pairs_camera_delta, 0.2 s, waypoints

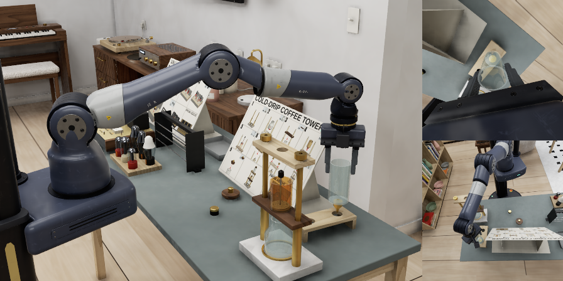R 347 75 1411, 3 93 36, 98 5 -21, 55. Base. Camera 762, -2 -93 -36

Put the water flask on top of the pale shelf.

position x=-4 y=-23 z=-14 grip=-5 | base forward=+0 left=+0 turn_left=+0.0
